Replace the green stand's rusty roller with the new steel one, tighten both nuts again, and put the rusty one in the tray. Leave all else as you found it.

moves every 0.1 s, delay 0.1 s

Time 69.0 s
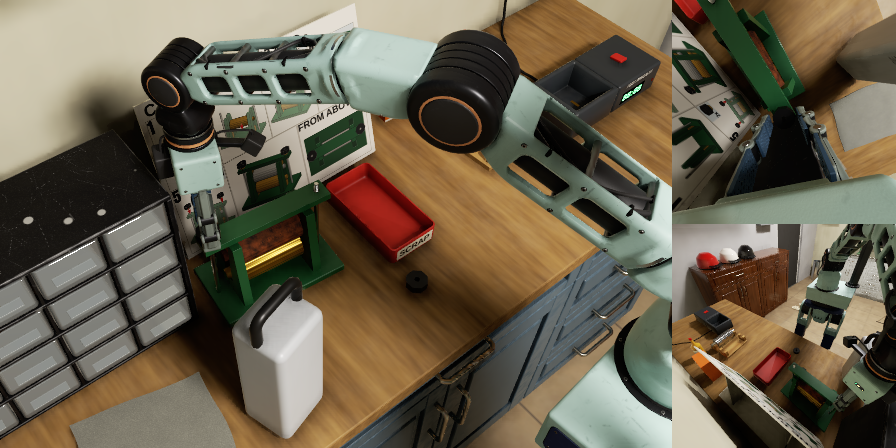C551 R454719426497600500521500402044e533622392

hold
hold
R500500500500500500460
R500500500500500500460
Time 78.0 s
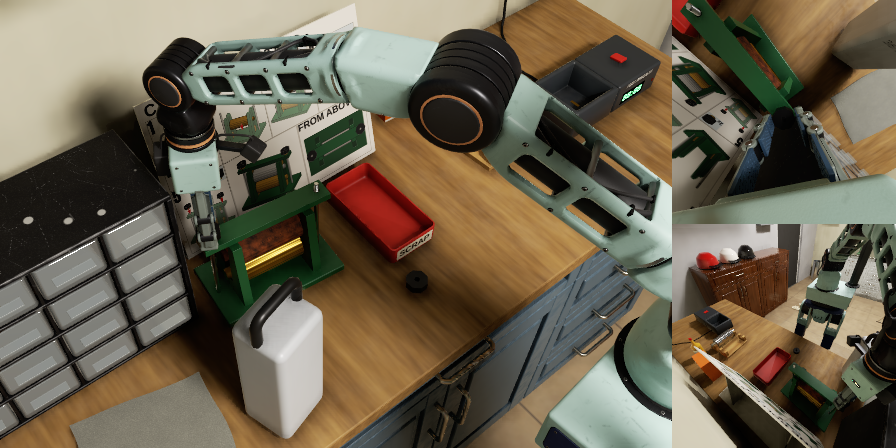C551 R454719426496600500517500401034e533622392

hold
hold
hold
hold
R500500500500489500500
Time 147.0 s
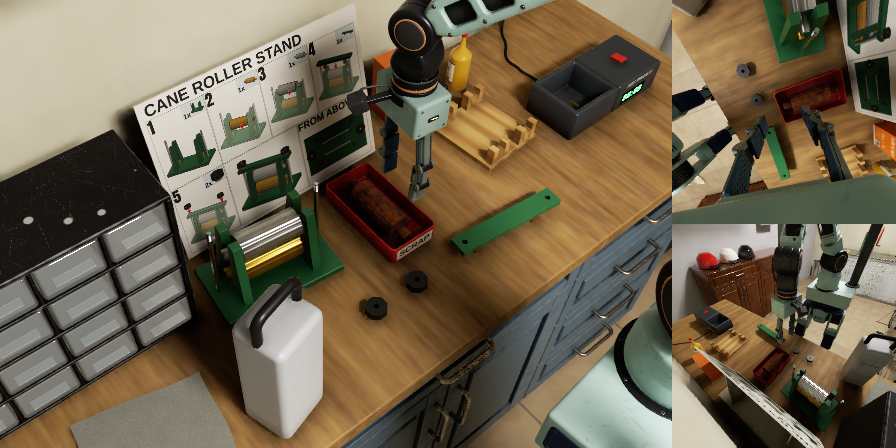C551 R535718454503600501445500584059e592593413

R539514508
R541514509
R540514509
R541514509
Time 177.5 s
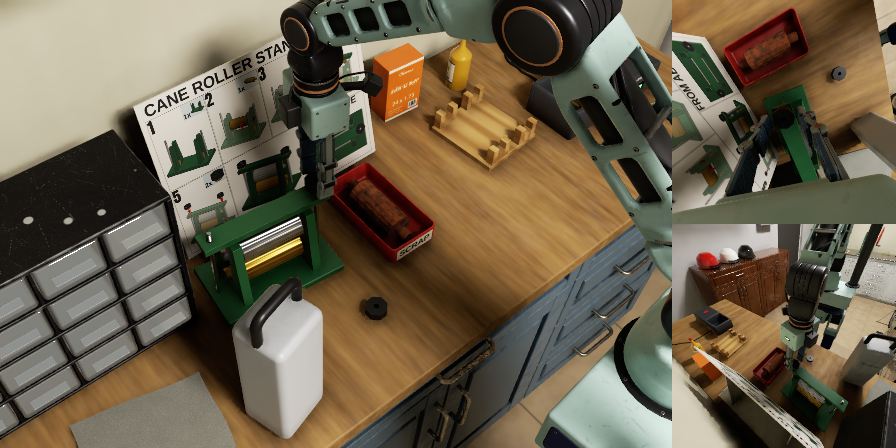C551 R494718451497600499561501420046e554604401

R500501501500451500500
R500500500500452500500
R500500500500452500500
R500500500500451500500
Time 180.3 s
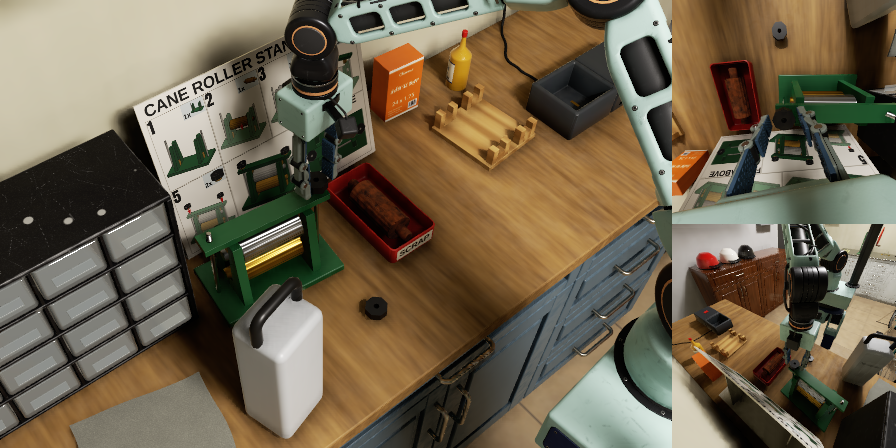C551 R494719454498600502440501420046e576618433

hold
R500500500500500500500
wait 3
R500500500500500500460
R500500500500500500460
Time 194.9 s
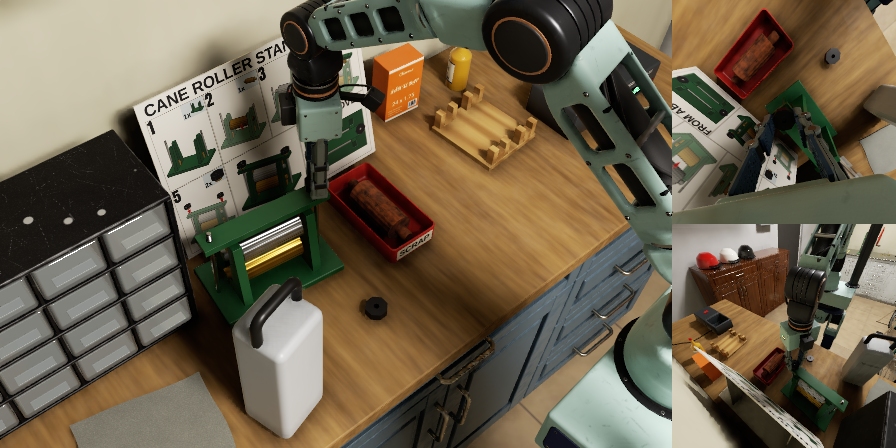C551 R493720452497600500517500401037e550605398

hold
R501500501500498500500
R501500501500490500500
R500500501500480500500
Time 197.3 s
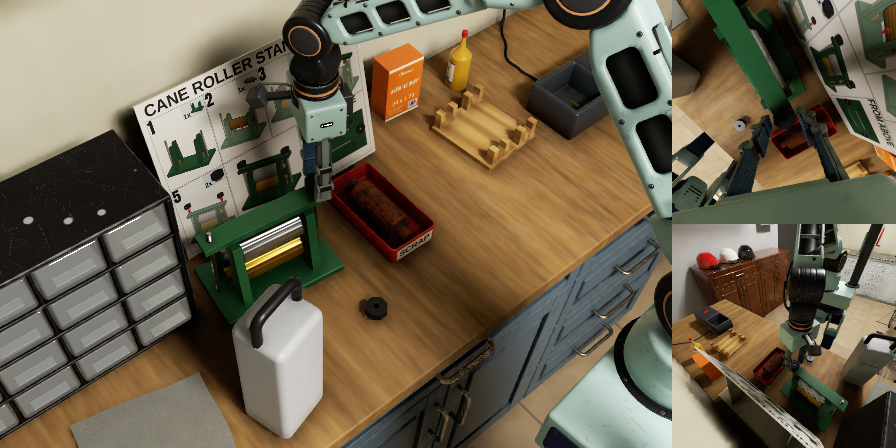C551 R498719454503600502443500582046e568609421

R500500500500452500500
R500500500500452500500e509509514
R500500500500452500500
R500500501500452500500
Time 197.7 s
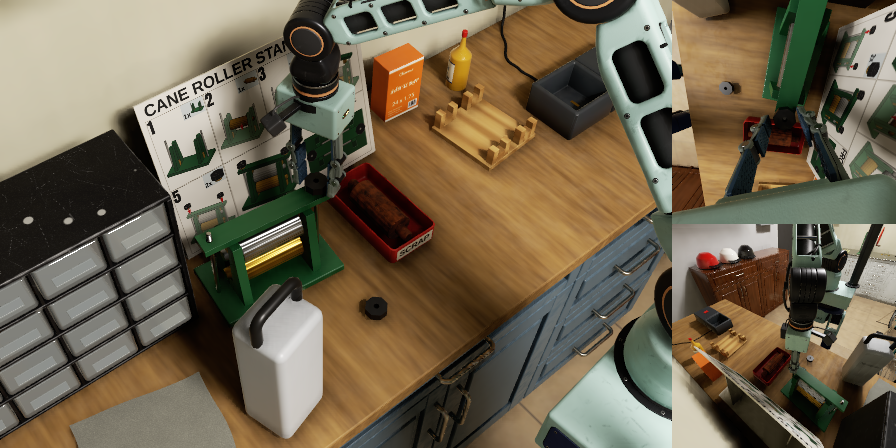C551 R496719454501600503405500531046e572612427

R499500500500451500500
R500500500500451500500
R500500500500451500500
R500500500500452500500
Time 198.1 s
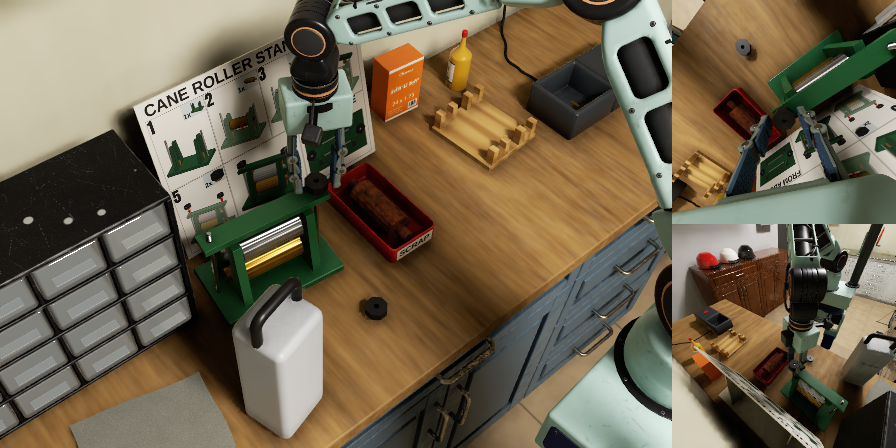C551 R495719454499600503412501452046e575616431

R500500500499461500500
R500500500499472500500
R500500500500484500500
hold
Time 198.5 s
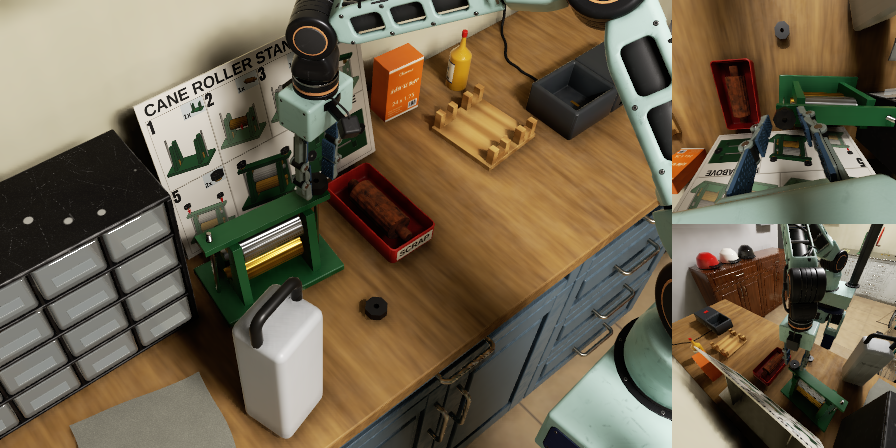C551 R494719454498600502442500418046e576618434

hold
hold
R500500500500500500500
R500500500500500500460
R500500500500500500460
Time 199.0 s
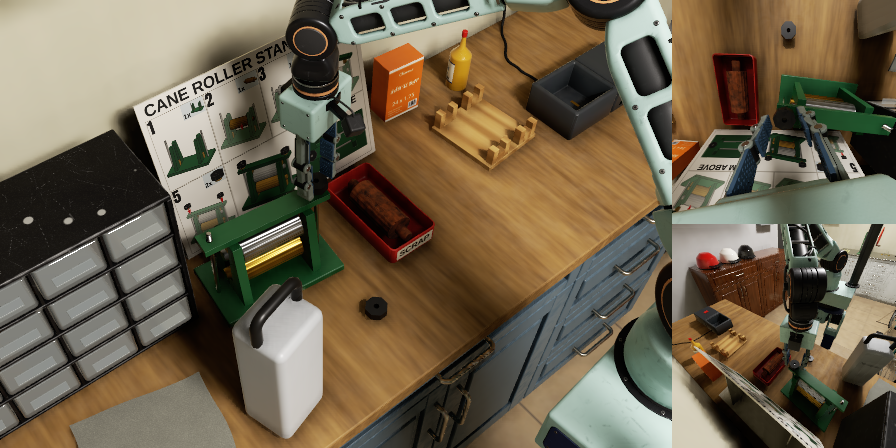C551 R494719454498600502443500418046e576618434

R500500500500500500460
R500500500500500500465
hold
hold
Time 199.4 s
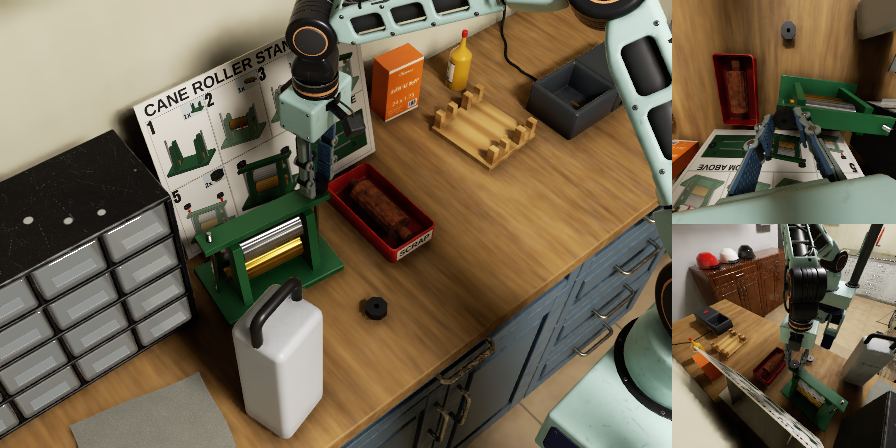C551 R494719454498600502443500418034e576618433

R500500500500507500500
R500500500500515500500
R500500500500517500500e499498498
R500500500500516500500
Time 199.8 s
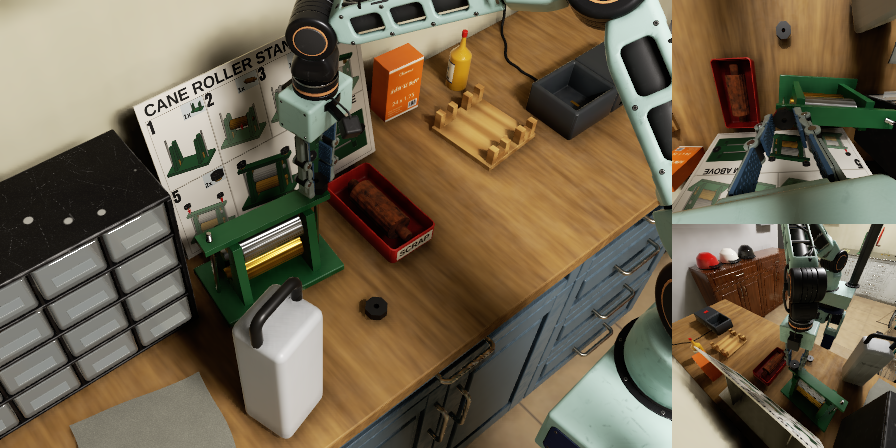C551 R494719454498600502432500427034e576618433

R500500500500510500500
R500500500500504500500
hold
hold
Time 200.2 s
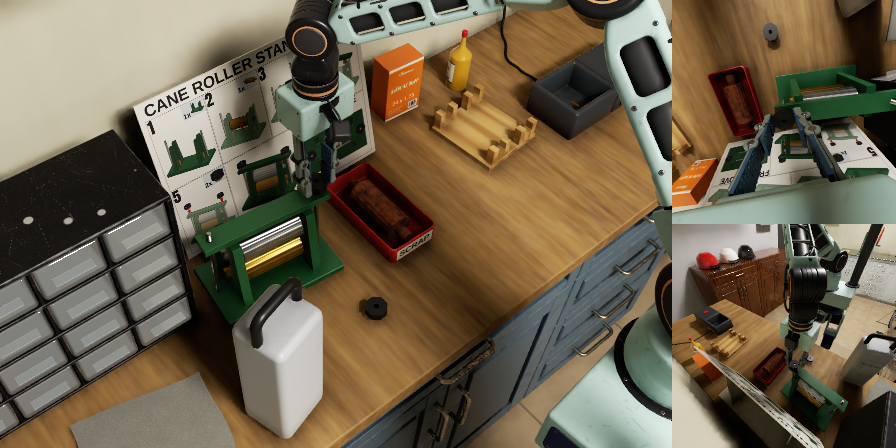C551 R494719454498600502423500436034e576617432

R500500500500507500500
R500500500500514500500
R500500500500517500500
R500500501500517500500
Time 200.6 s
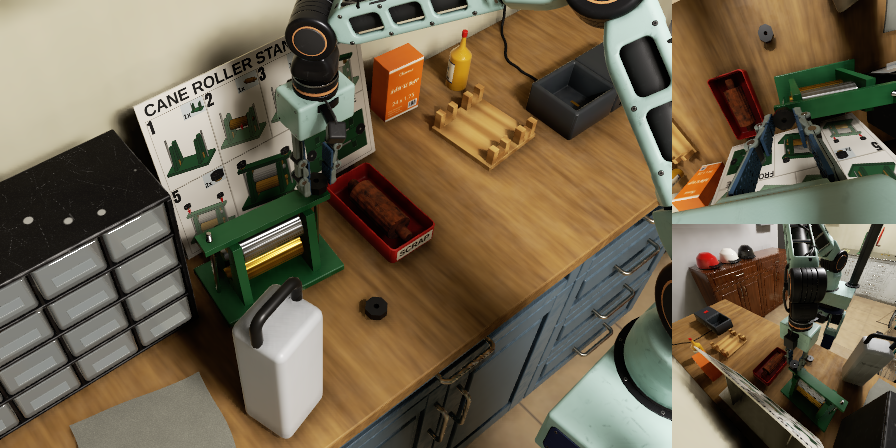C551 R494719454499600503414500449034e575616431

R500500501500511500500
hold
hold
R500500501500507500500
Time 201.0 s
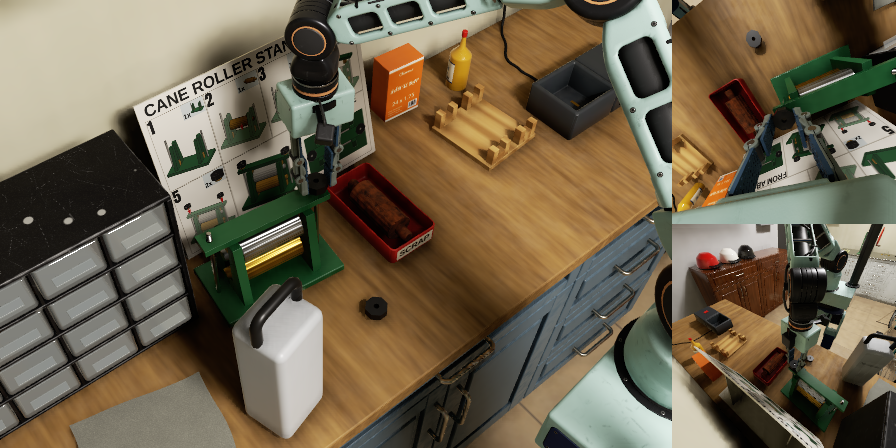C551 R495719454499600503409500458034e574615431

R500500501500514500500
R501500501500517500500
R501500501500517500500
R501500501500511500500
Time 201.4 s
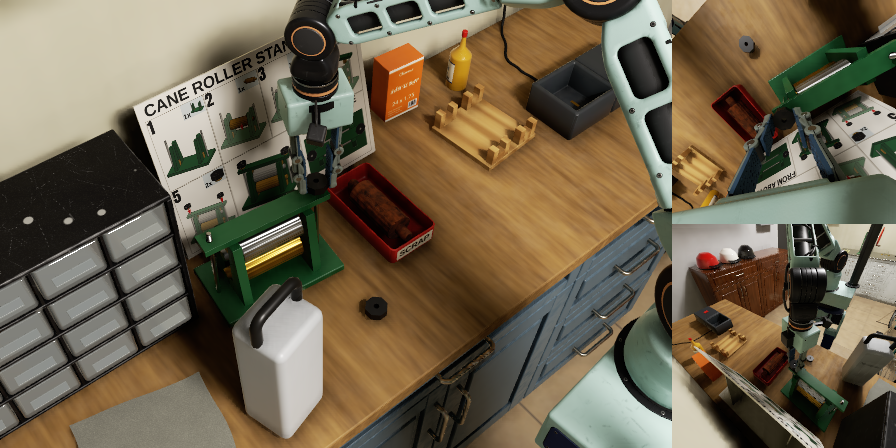C551 R495719454500600503403500476034e574614429

hold
hold
R501500501500507500500
R501500501500514500500
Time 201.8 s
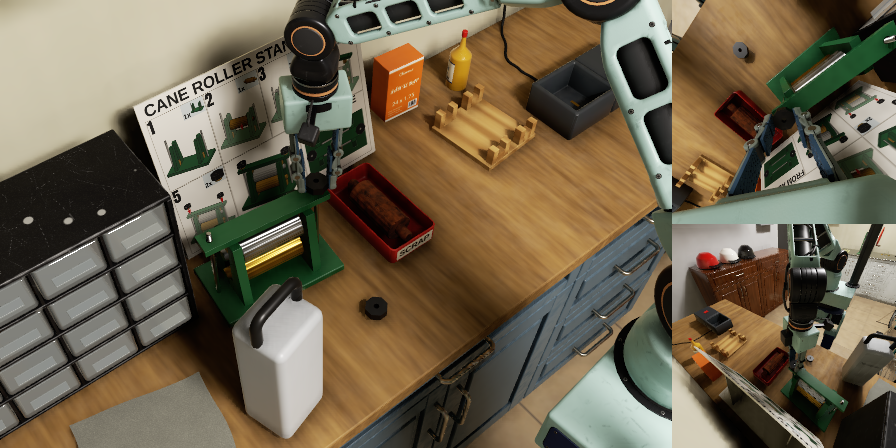C551 R495719455500600503401500484034e573614429

R501500501500517500500
R501500501500517500500
R501500501500511500500
hold
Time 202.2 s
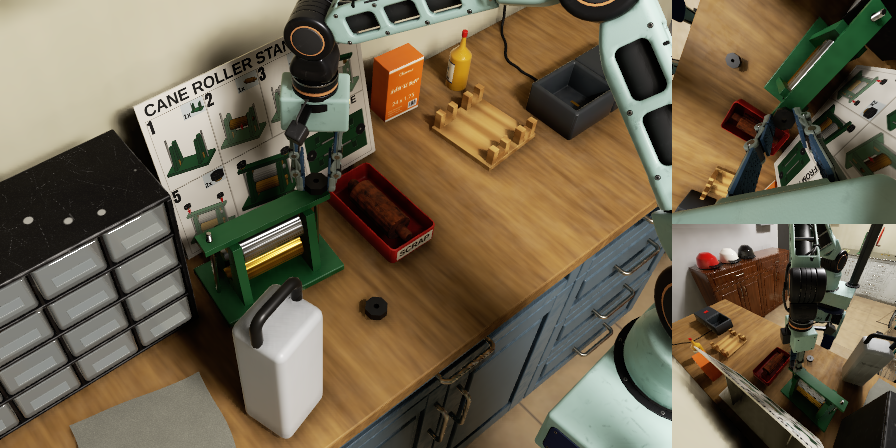C551 R496719455501600503400500508034e572613427

hold
R501500501500507500500e501500501
R501500501500514500500
R501500501500517500500
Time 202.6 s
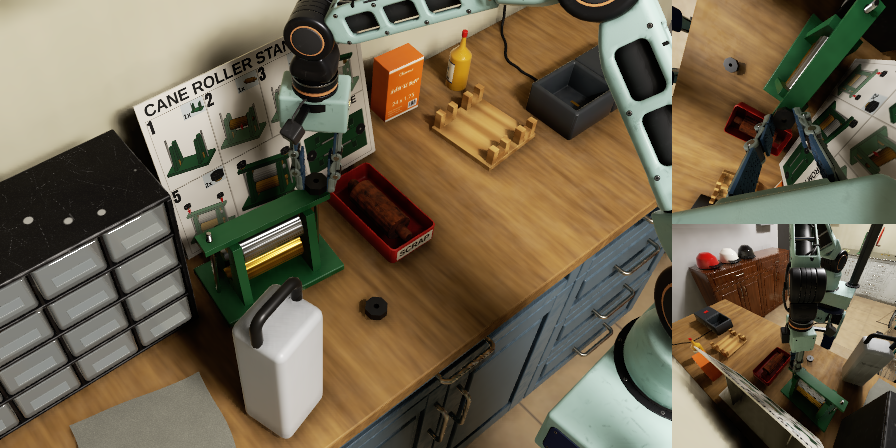C551 R496719455501600503401500516034e572612427

R501500501500516500500
R501500500500511500500
hold
hold
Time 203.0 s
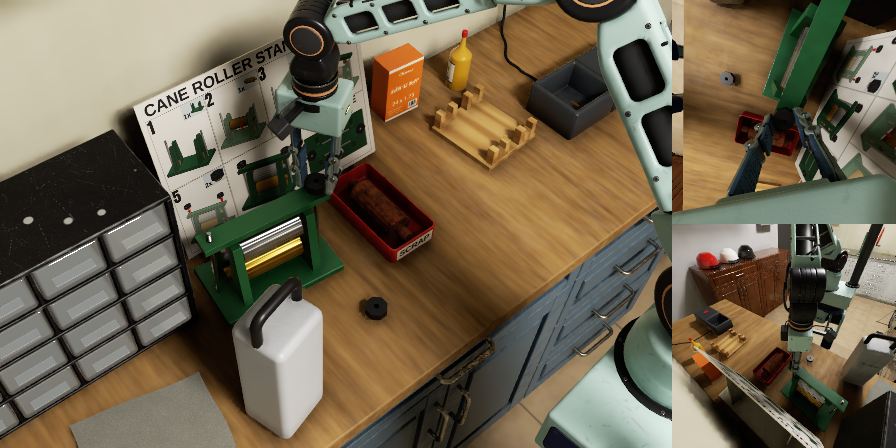C551 R496719454501600503406500535034e571612426

R501500500500507500500
R501500500500514500500
R501500500500517500500
R501500500500517500500
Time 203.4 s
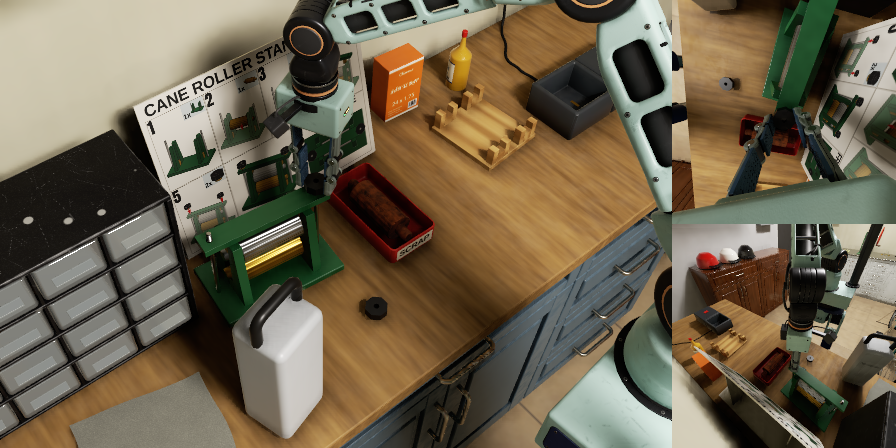C551 R496719454502600502413500550034e570611425

R501500500500510500500
R501500500500504500500
hold
hold
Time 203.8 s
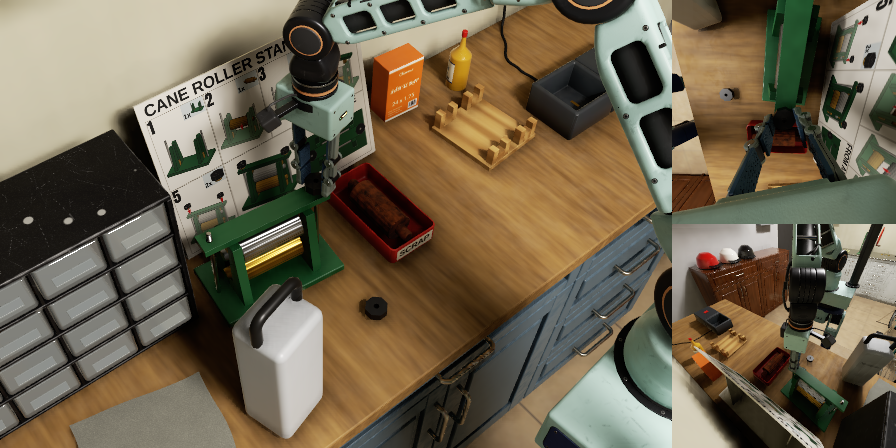C551 R497719454502600502418500558034e570610424

R501500500500507500500
R501500500500514500500
R501500501500517500500
R501500501500516500500
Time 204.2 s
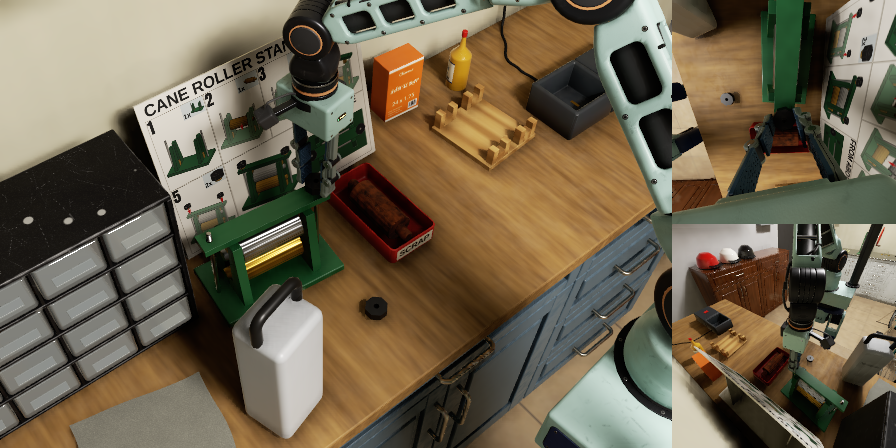C551 R497719454502600502427500568034e569610423

R501500501500511500500
hold
hold
R501500500500507500500
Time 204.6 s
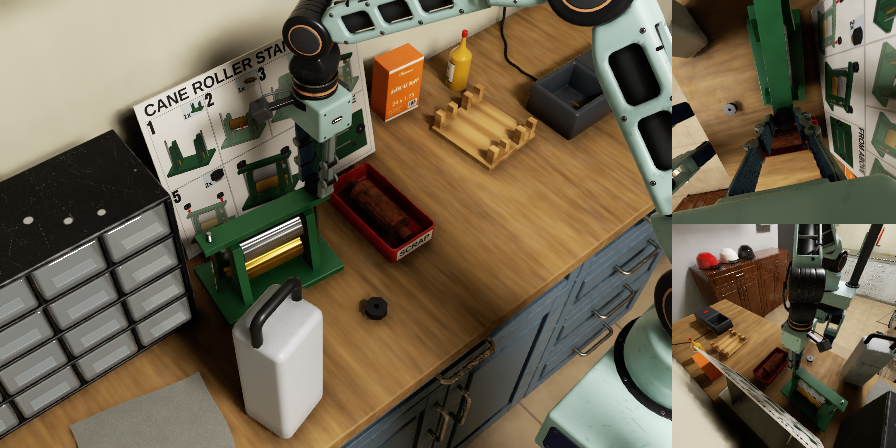C551 R497719454502600501436500577034e569609422

R501500500500514500500
R501500500500517500500
R501500500500517500500
R502500500500511500500
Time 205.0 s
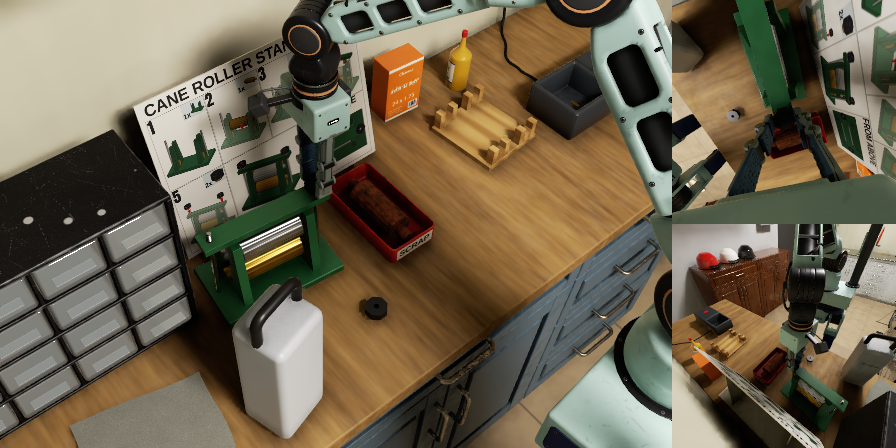C551 R497719454503600501452501588034e568608421

hold
hold
R502500500500507500500
R501500500500514500500
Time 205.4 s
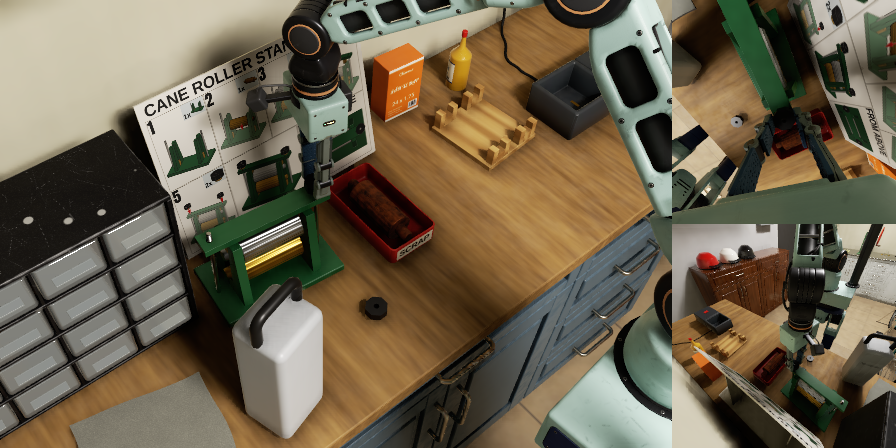C551 R497719453503600501462501592034e567608420

R501500500500517500500
R502500500501517500500e499499498
R502500500501510500500
R502500500500504500500
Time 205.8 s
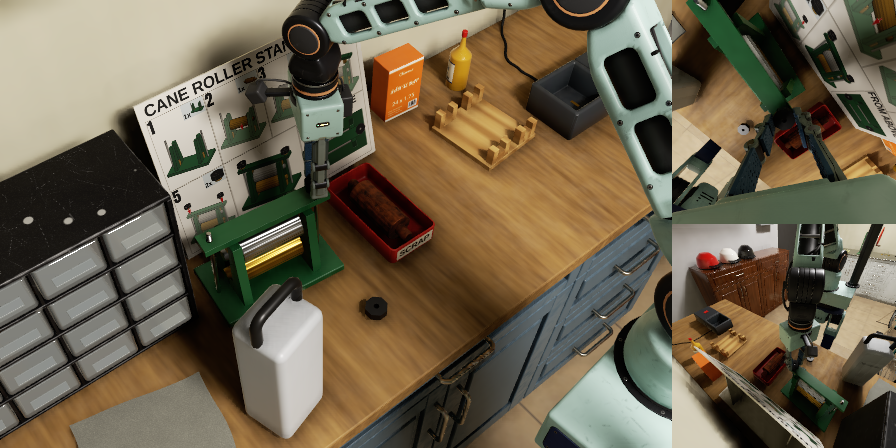C551 R498719453503600500481501598034e567608419

hold
hold
R502500500500507500500
R502500500500514500500
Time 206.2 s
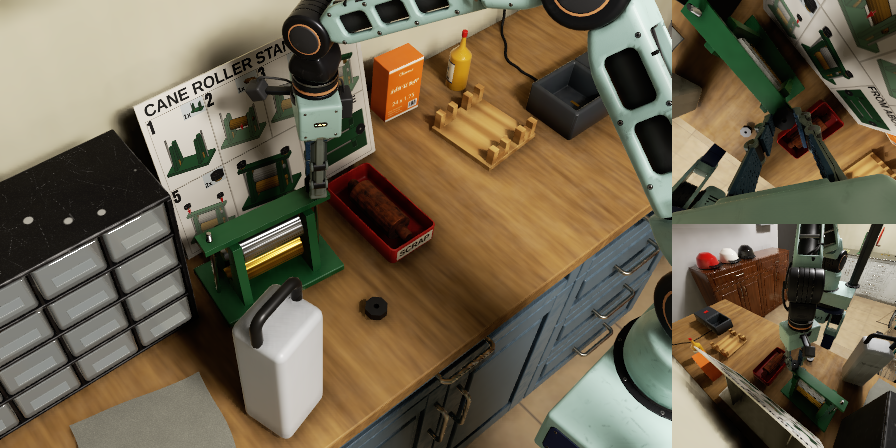C551 R498719453503600500487501599034e567608419

R502500500500517500500
R502500500500517499500
R502500500500511499500
hold
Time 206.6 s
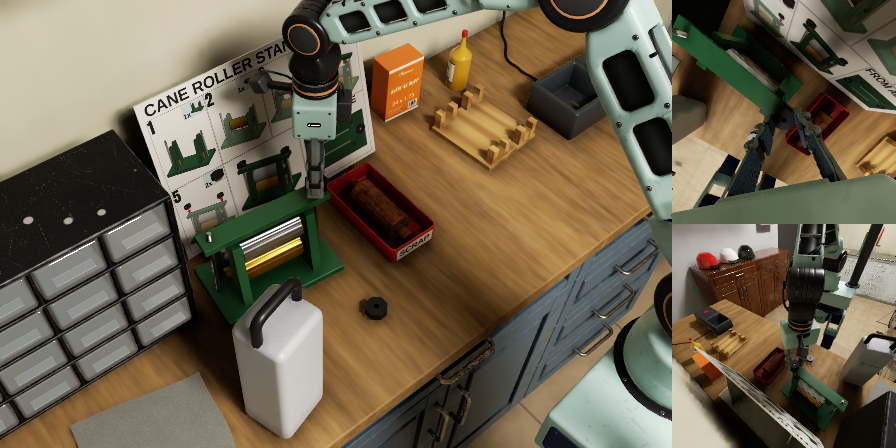C551 R498719452503600499507501600034e566607418

hold
R502500500500507499500
R502500500500515499500
R502500500500518499500
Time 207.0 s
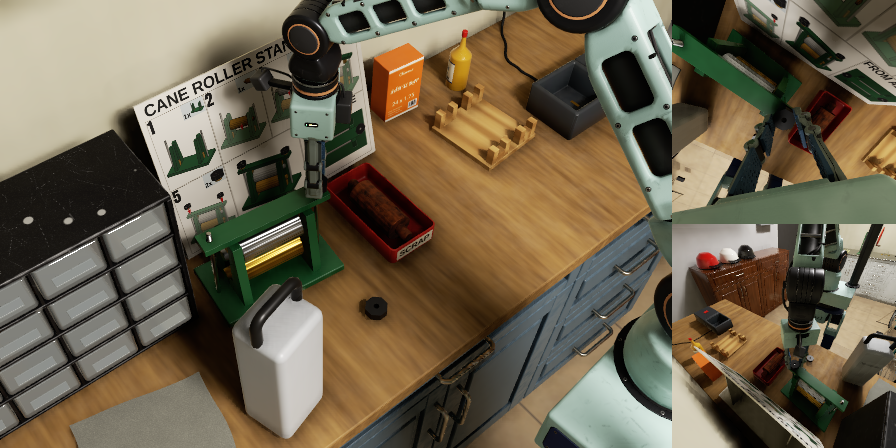C551 R498719452503600499519501598034e565607417

R502500500500517499500
R502500500500511499500
hold
hold
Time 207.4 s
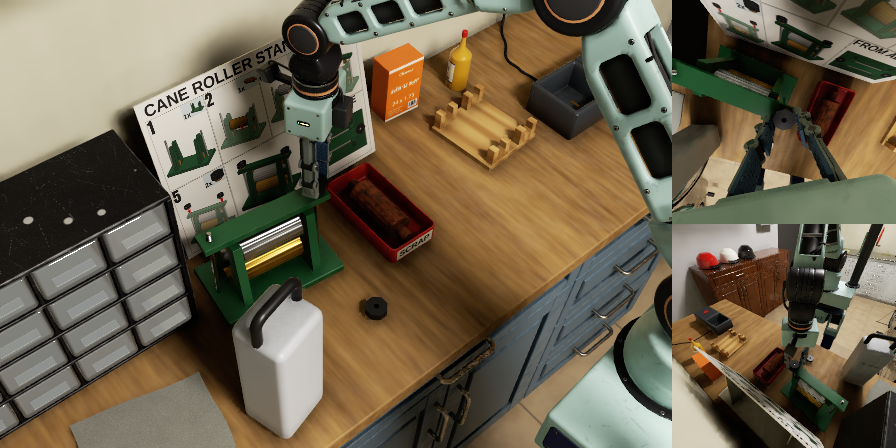C551 R498719452502600498534501594034e564606416

R502500500500507499500
R502500500500514499500
R502500500500518499500
R502500500500517499500
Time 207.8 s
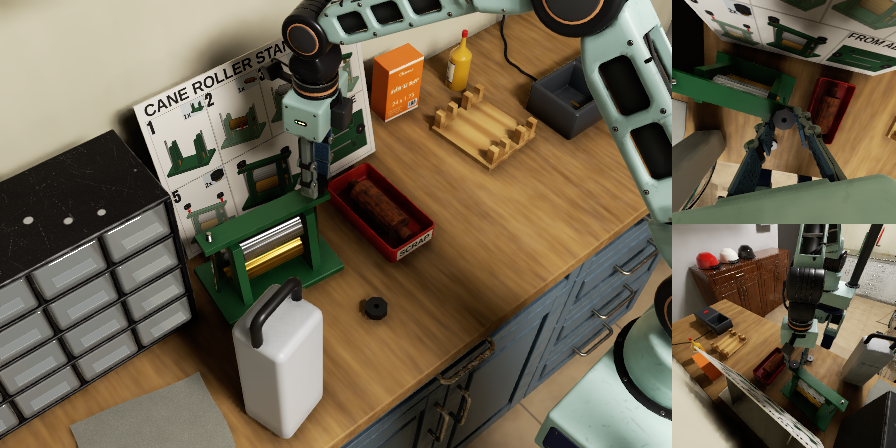C551 R497719451502600498550501587034e563606414

R502500500500510499500
hold
R502500500500501500500
hold
